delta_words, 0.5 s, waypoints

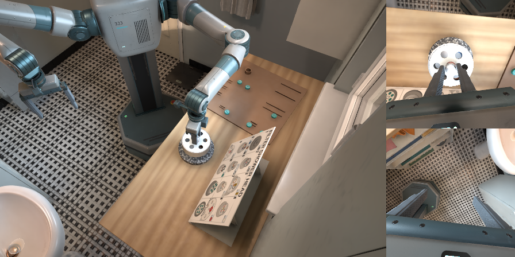R -567 838 642, 0 100 0, -94 0 -35, 128. L 3 979 590, 0 100 0, 33 0 95, 34. Base. Camera 1088, -1 84 55, 100 1 0

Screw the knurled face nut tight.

R right 0 tipaway 0 L near 1 cw 1 close 20 B500500500
